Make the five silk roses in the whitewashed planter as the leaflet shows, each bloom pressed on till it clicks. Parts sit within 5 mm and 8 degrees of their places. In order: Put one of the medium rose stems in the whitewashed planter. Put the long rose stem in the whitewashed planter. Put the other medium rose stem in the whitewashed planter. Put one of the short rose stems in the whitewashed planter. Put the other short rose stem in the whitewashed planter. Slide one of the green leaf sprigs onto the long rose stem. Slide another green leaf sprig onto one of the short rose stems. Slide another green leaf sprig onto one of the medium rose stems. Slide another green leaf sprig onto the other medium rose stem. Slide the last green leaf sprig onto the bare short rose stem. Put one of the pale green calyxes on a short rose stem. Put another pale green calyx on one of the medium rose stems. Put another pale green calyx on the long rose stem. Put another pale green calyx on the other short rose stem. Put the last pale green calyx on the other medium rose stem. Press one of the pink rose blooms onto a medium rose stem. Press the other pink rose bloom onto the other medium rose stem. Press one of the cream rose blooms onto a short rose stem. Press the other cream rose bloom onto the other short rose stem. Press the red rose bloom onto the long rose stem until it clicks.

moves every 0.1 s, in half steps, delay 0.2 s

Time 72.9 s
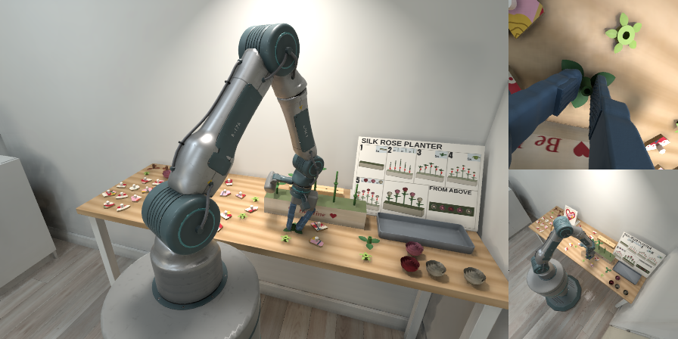C523 R530643450483598503403483519013e507497415

hold
hold
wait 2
R499462497500510500500
R499424497500518500500
R501388498500528500500
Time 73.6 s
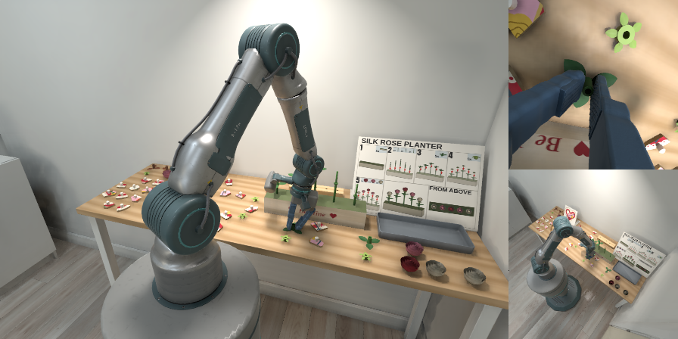C523 R530643450483598503403483519012e506496414

R503378499500534500500
R512370502500540500500
R521372505499542502500
R539374509499544502500
R555382512499544502500
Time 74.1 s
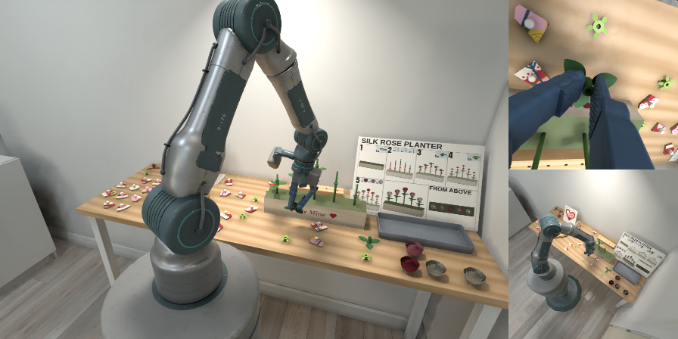C523 R532615450485599508413483546012e492482398

R573396516500544500500
R589414518500544500500
R606436523500544500500
R617460529500544500500
R611490546498546499500
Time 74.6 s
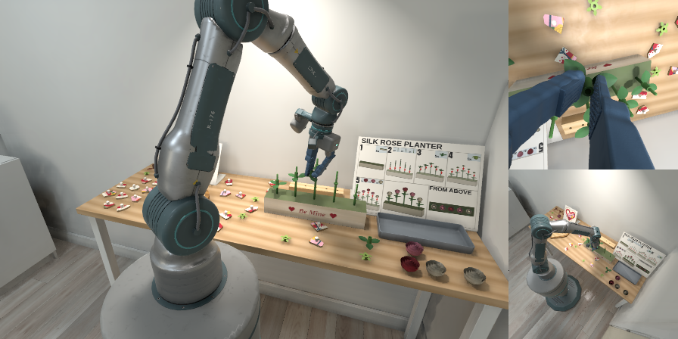C523 R549588454488598514437482575012e492481394

R596516560499546497500
R564532560501538496500
R535534546501526496500
R513522525503514497500
R504510512501506498500
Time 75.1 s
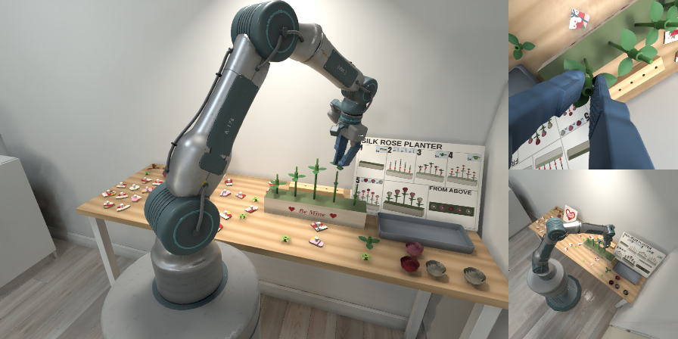C523 R573591467494599516470483594012e506490404

hold
R500500500
hold
R498498499
hold
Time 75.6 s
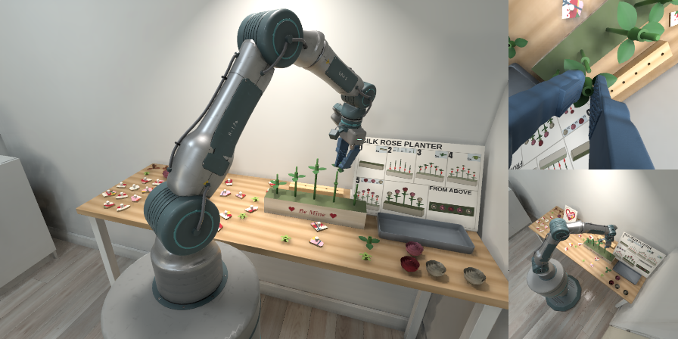C523 R574592469495599516472483594012e507492405

hold
R489498496
R479500495
R479502495
R486504497
R494512498
R496518499
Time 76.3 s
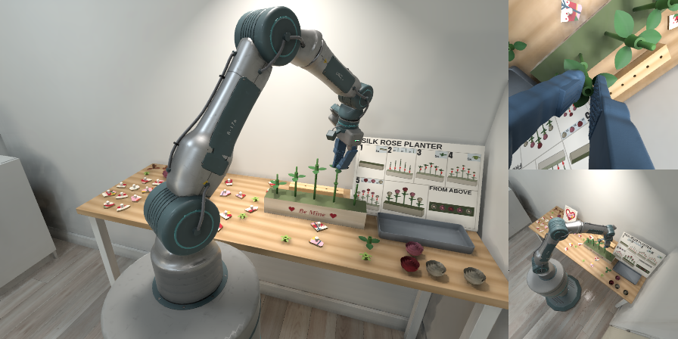C523 R571593468495599516472483594012e505490405

R496514499
hold
hold
hold
R499518497496500499500
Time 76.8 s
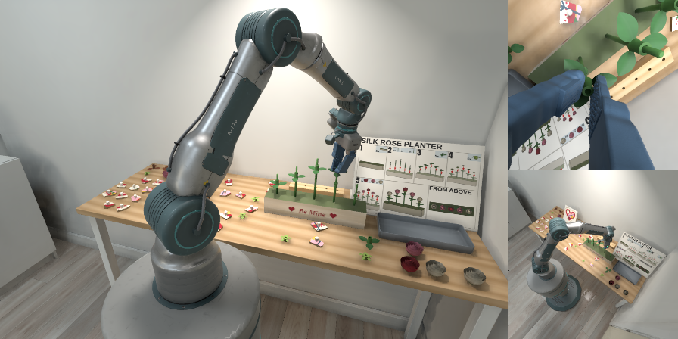C523 R571596468495599516472483594012e506491405

R499536497492500497500
R498548499491500497500
R496540499493500496515
R494524498496500499511
hold
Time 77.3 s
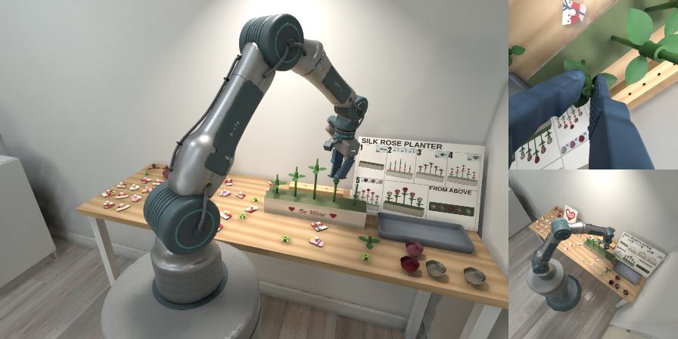C523 R571606468496599510471489595012e508494409

hold
R498496499501500498500
hold
hold
hold
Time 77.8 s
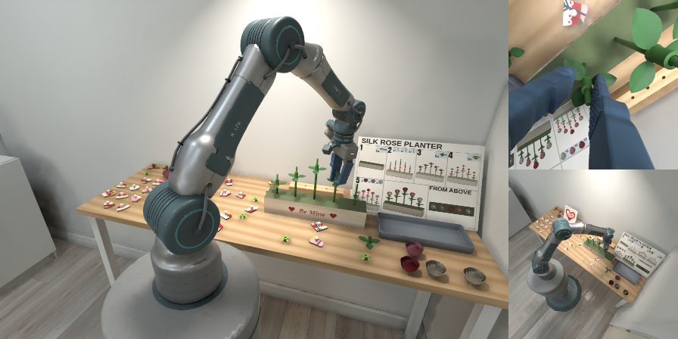C523 R571606468497599510472489595023e508494409

R497474501
R497448503
R497422503
R496416499500502500500
R503430491500516500500
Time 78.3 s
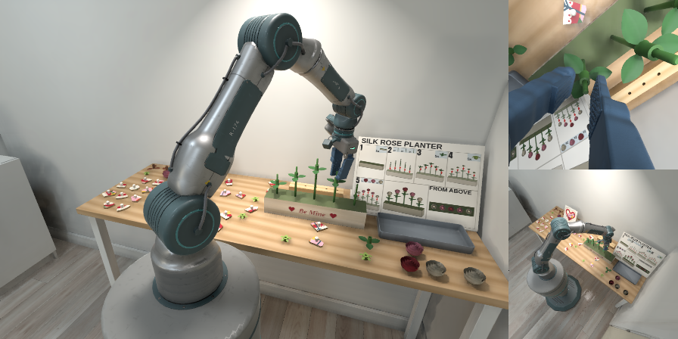C523 R571597469497599510472489595023e506492408

R512460479500534500500
R521496463502550501500
R529522451502560501500
R531536441502564501500
R531538441502566501500
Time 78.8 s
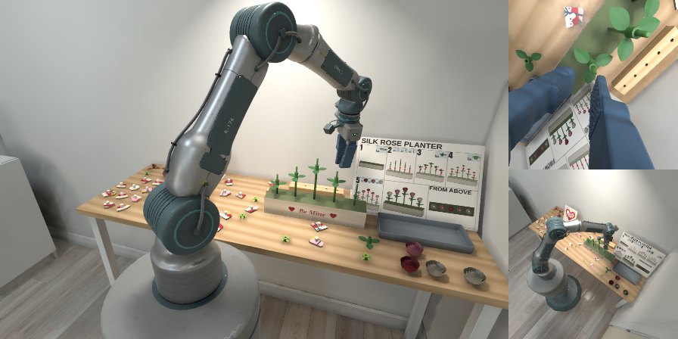C523 R575590463500599512503488599023e504489403

R529540440501566498500
R531544441501566498500
R532546443501564498500
R531546445501564498500
R531548447501566496500
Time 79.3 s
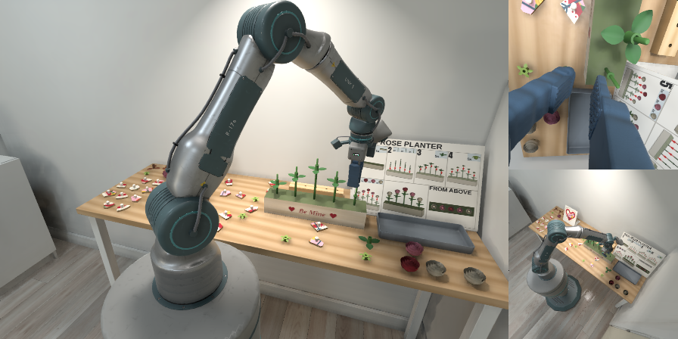C523 R583602448507599511557487581023e508490399

R528552448499566496500
R527556452499566496500
R526558456499564497500
R520562460501566498500
R515566463501566498500
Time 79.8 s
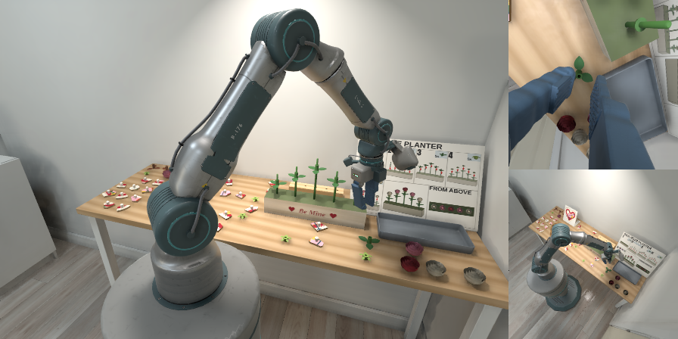C523 R592618435514599505594485531023e515494398

R513568468499564496500
R513564473499562496500
R508552482499548497500
R504536489499534497500
R500518494499518497500
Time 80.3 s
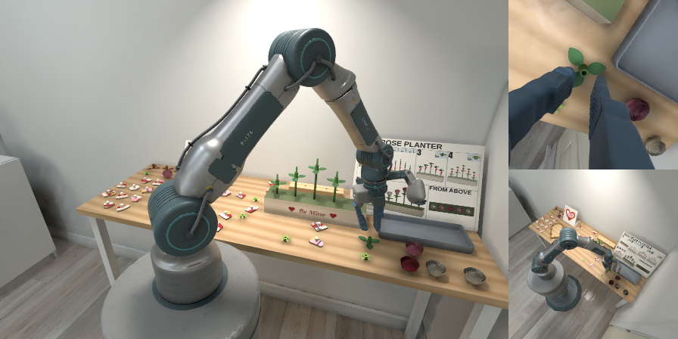C523 R595633429516599498597484484023e524502401

R497506497501510498500
R497500497500504500500
hold
hold
hold
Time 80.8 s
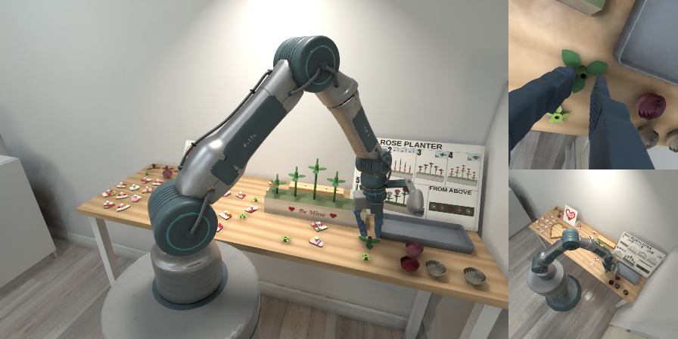C523 R595636428517599496595483475023e525503402

R497512503
R497528508
R497536508
R499528504500500500493
R494516500
R492504499
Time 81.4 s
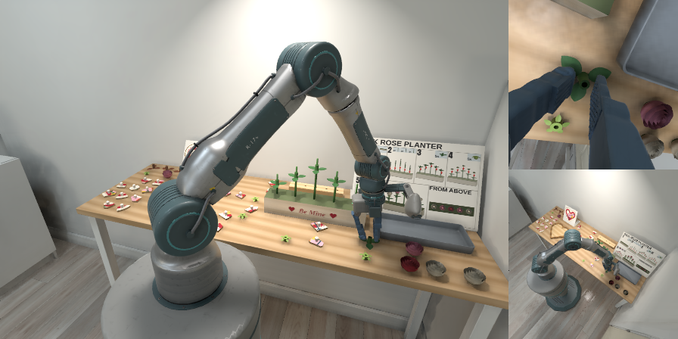C523 R596642429516599496595483475023e528507404

hold
hold
hold
R498498499501500498484
hold
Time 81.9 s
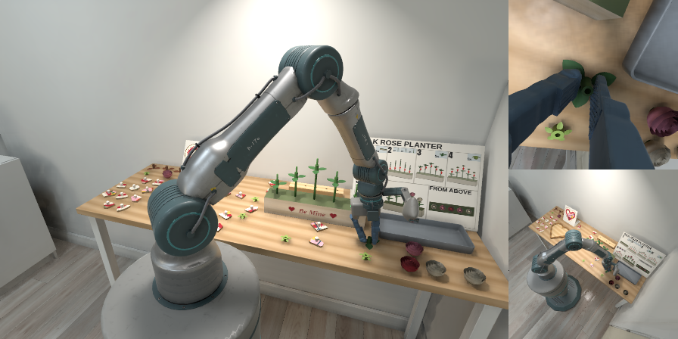C523 R595643429516599496595483475016e528507404

hold
hold
hold
hold
R496478488500486500500
R491460476500468500500
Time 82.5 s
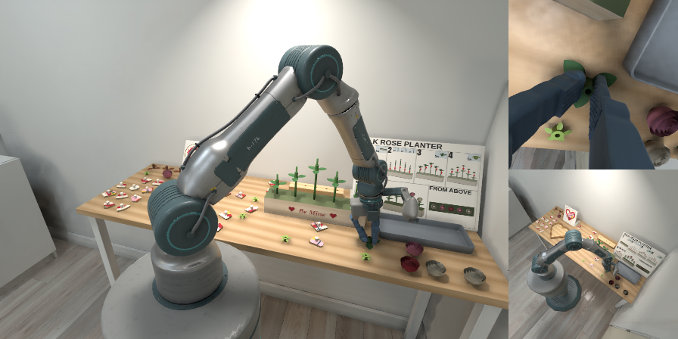C523 R595643429517598496595482475012e528507404

R486442474500452500500
R482440483500442500500
R487436502500436500500
R490434518499434502500
R494430530499434502500
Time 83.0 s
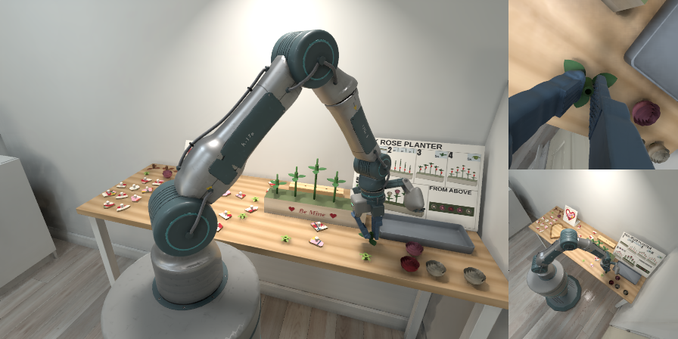C523 R592631426518598503597482516012e521498397

R493430540500434500500
R497428547502434501500
R499430552502434501500
R502430558502434501500
R498434561502434501500
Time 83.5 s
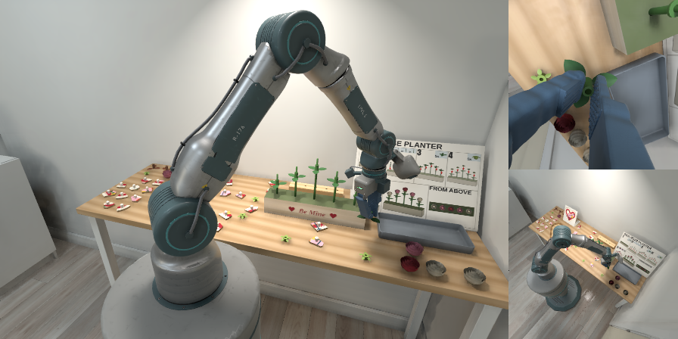C523 R591615435513599511576483563012e515493396

R498438561502434501500
R496446560502434501500
R497458558500434500500
R496472556500436500500
R497490554502436501500
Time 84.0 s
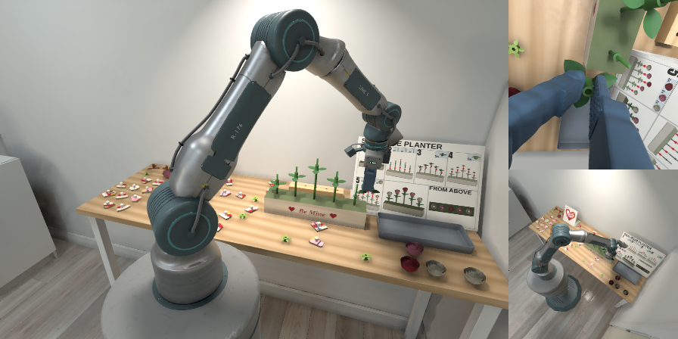C523 R591600450505599516529483594012e514494400

R497504547502438501500
R497516533502450501500
R497518522502466501500
R499514510502480501500
R498506506501490498500
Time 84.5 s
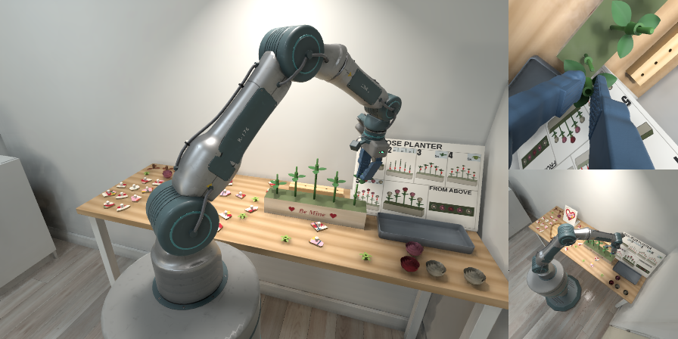C523 R591601462496599517479483596012e519500406

hold
hold
R499498497500500500500
R499498497
hold
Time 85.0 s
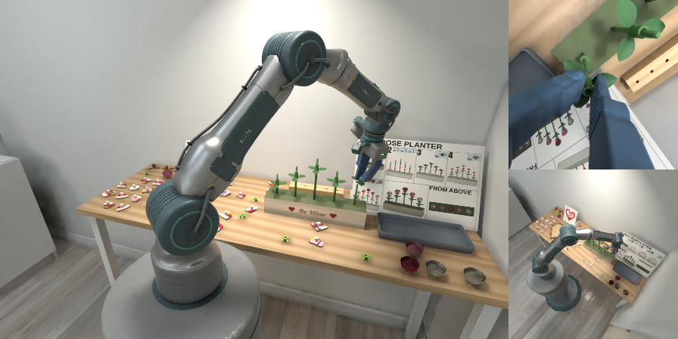C523 R591602463495598517473483595012e520501407

hold
R487498495
R477500492500498500500
R477502492
R485502493
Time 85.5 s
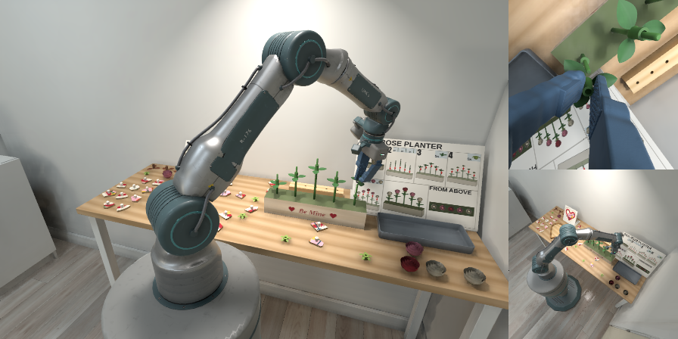C523 R589603463495598517472483594012e519500406

R491512495
R495516496
R496514499
hold
hold
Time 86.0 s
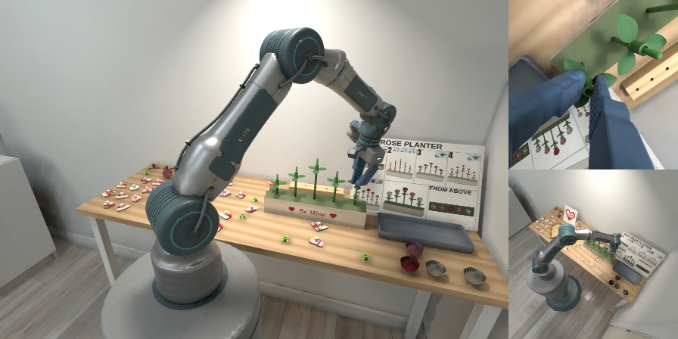C523 R588606462495598517472483594012e519500406

hold
hold
R498516499496500499500
R499536502492500497500
R501548503491500497500
R502540501491500497514
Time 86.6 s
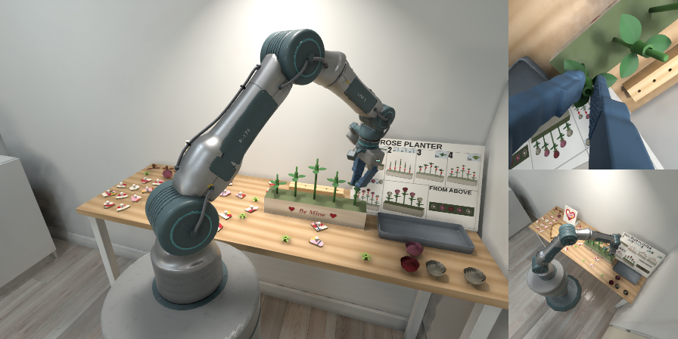C523 R588611462495599513472486595012e520501408

R499522497494500498511
hold
hold
R498496499
hold
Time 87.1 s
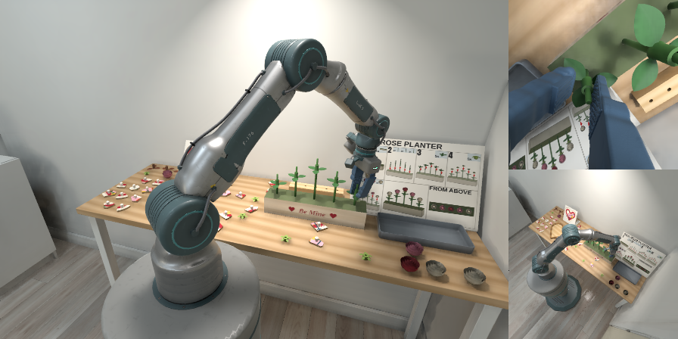C523 R588616462496599510471490595023e521504410

hold
hold
R497470501
R497442503
R495416503
R493416489
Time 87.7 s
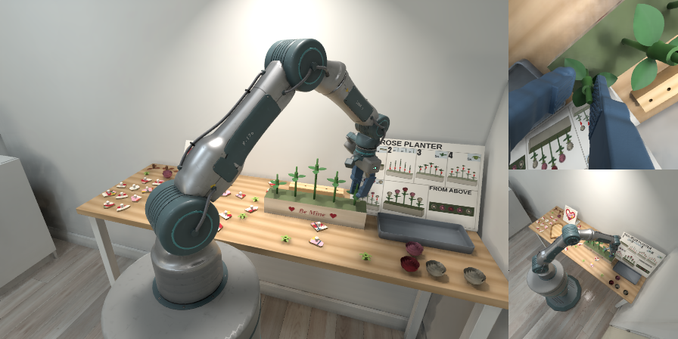C523 R588613463496599510472490595023e520502410

R489452452502500501500
R484502410506500502521
R482546386506498502500
R483566382504498501500
R482578390502500501500
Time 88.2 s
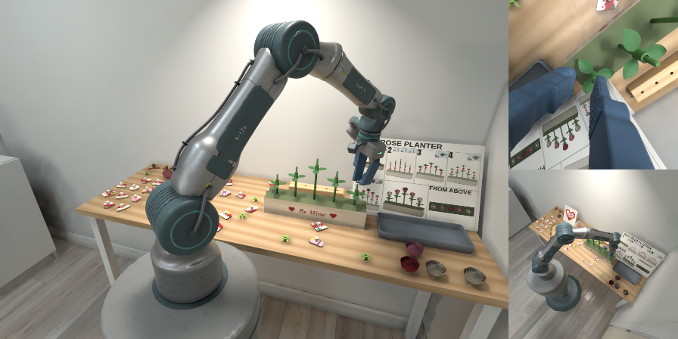C523 R586603451496599512471487595029e515494400

R483584395502500501500
R485592402504500501500
R487596409
R490582431502500501500
R492560455
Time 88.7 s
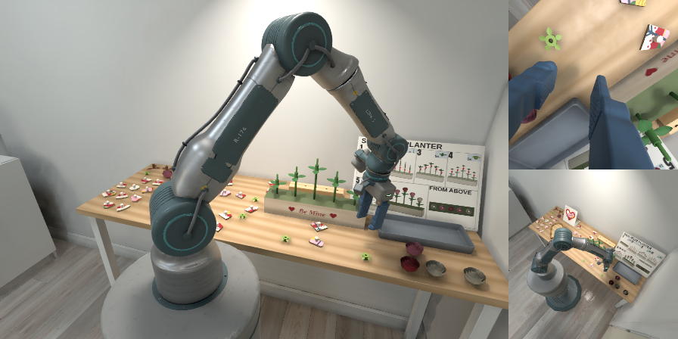C523 R583627423495599516471483594044e522496391

R494534479
R497516490
R497504497
hold
hold
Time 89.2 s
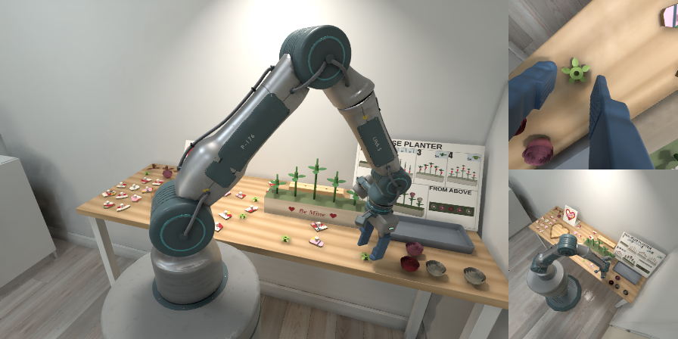C523 R582637417495598517471483594044e527500389

hold
R497522497500496500500
R495544496500494500494
R494542494
R496514492
R498498493
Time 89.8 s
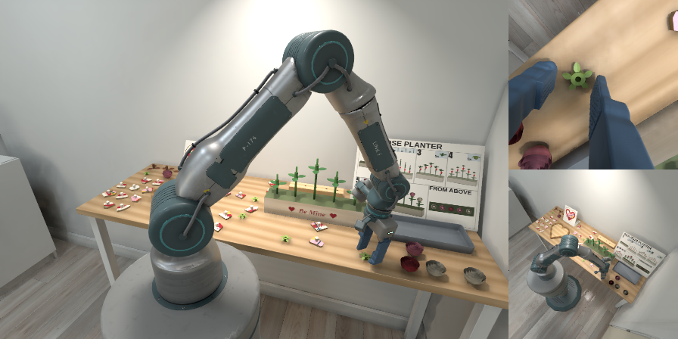C523 R581644416494598516468483593038e530504390

hold
hold
R498498499500498500462
hold
hold
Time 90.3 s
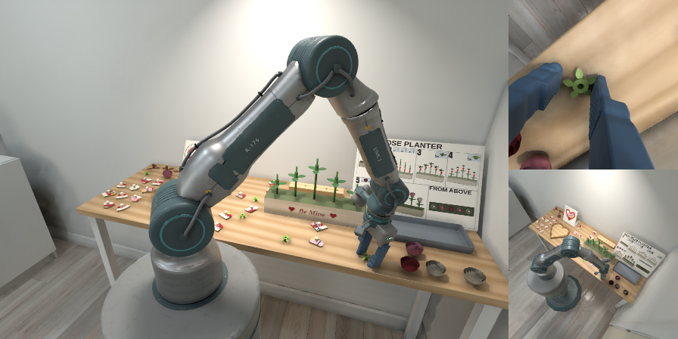C523 R581644415494599516468483593035e530504389

hold
hold
hold
R499458502500506500500
R501416509500510500500
R504382527501516498500
